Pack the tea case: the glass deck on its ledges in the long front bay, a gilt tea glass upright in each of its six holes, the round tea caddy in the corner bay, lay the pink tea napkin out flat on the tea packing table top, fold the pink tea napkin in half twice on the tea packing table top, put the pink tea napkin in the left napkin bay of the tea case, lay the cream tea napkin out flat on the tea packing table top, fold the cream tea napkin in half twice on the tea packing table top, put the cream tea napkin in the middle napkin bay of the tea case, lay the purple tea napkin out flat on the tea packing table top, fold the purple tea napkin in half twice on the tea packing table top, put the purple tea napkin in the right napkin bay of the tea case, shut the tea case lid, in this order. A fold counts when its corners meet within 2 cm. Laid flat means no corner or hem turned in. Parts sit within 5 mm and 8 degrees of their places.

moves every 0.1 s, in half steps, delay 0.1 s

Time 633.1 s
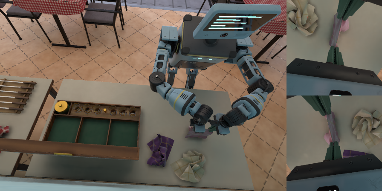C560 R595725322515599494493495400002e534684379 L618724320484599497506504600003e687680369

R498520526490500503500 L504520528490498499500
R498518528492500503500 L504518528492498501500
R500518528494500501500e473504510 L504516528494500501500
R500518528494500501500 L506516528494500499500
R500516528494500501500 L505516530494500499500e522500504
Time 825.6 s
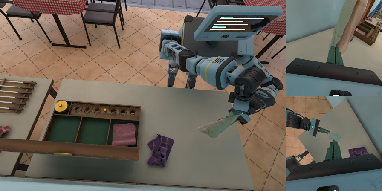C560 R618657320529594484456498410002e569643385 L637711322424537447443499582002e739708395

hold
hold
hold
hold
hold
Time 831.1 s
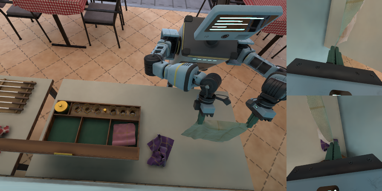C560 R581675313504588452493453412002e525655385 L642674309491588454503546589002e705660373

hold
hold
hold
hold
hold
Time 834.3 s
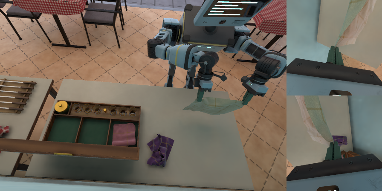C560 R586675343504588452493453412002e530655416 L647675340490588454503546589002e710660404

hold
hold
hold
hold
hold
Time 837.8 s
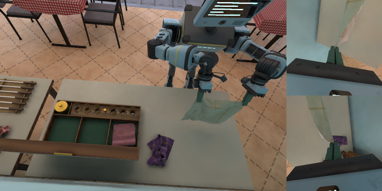C560 R586675343504588452493453412002e530655415 L647675339490588454503546589002e709660404

R497508492 L501510490
R495516484 L500518482
R494522476 L500522478
R493528470 L502528474
R493532470 L504532472
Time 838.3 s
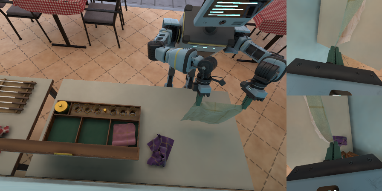C560 R585680338504588452493453412002e531657414 L647680335490589454503546589002e708663402

R492532479 L504534478
R495532490 L503532490
R496532502 L502534504498500500500
R497534512 L501534514
R498536520 L502536522
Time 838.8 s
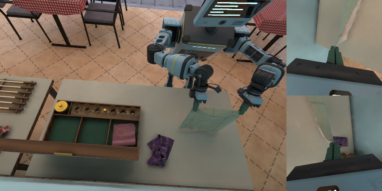C560 R583689337504588452493453412002e528663413 L648689333490588454503547588002e711669402

R500536526 L502536528
R503538532e475508510 L503536532502500500500
R501536534e475510510 L503534532
R501534534e477514510 L503534534e523510508
R501536534 L503536534
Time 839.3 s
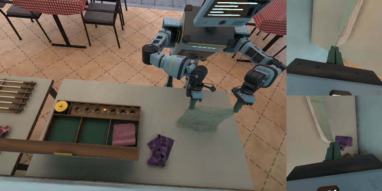C560 R584699345504588452493452412002e521667416 L648699341491588454503546588002e717674404

R503534534 L505534534
R505534534502500500500 L505534534
R503534536 L505536534
R501534536 L501534534
R501534534 L501532534502500500500
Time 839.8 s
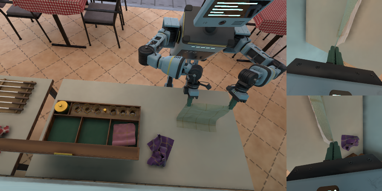C560 R584708354504588453493453412002e517670417 L649707350490588454503547588002e723677405

R501532534 L503534534
R501532534502500500500 L503534534
R501534534 L503536536502502500500
R503534536 L501534536
R503534536e491506507 L499532538502500500500
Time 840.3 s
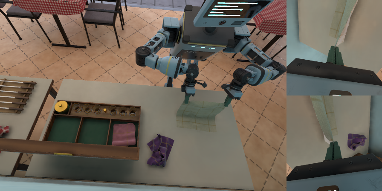C560 R585718364504588453493454412002e512675420 L650718360490589455503545589002e728683408

R503534536 L499532538
R503532536 L503532538
R503534534502500500500 L503536536
R503532534 L503534534502500498500
R503534534 L503534536
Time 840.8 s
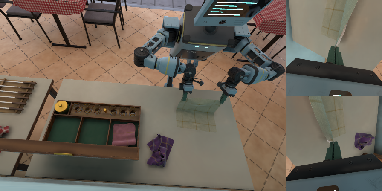C560 R585727374504589454493454411002e510679421 L650727371491589456503545589002e730688410

R501534534 L503532536
R501534536502500502500 L503532536
R503534538 L503532534e508510505
R503534538 L501532534
R501536538 L501532536502500500500
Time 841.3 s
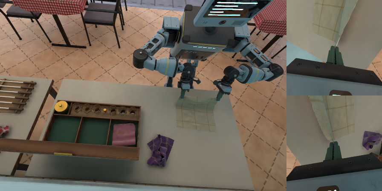C560 R586737384503589455493455411002e509684422 L651736380491589456503544590002e732692411

R501536536 L501534536
R503536536502500500500e496516502 L503534536
R503532534e496514502 L503532536
R501528534e498514502 L505530536
R501528536502498500500 L503532538502500500500
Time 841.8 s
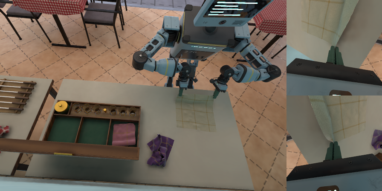C560 R586745393503589455493456411002e508688423 L651744389491590457503544590002e733696413

R503528538 L503530540504500500500
R503528540504500502500 L501528540
R503524540 L501526538504500500500
R503522538502500500500 L501524536
R503518532502500500500 L501518532502502498500
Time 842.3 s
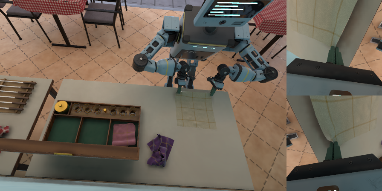C560 R587753404503590457493458410002e509694423 L652752401491591459503541591002e733703414

R502514524 L500512522502502498500
R501508514502500500500 L501508512502500500500
R501504506 L501506506
hold
hold
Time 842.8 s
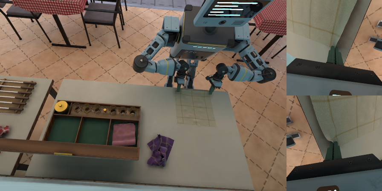C560 R587755408503591459493459409002e509696423 L652754404492591460504540591002e733705415

hold
R500500500500500500515 L500498500500500500515
R500500500500500500511 L500498500500500500511
L500500500
hold
R500500500500500500512 L500500500500500500513
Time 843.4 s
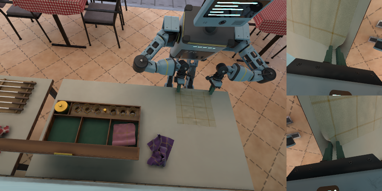C560 R587755408503591459493459409013e509696423 L652754404492591460504540591013e733705414

hold
L500500500
hold
R500500500500500500513 L500500500500500500512
hold
